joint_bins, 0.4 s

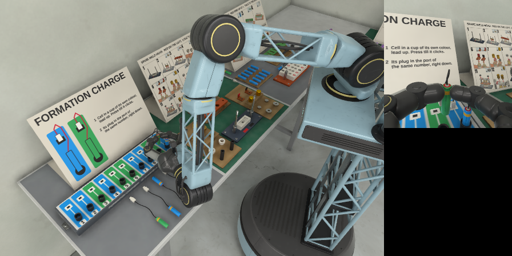R joints -34 70 23 103 -103 110 -103, 638 312 135, 78 -62 0, -62 -78 0, 6, tips 0 -17 158, 30 101 174, 0 13 160, -30 111 168. Torso joints 580. Base. Camera 245 956 915, 27 -66 -70, -92 -38 1

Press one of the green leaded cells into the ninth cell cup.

114 123 105 144 114 107 142 0 128 128 128 128 128 128 128 128 128 128 128 128 127 128 128 128
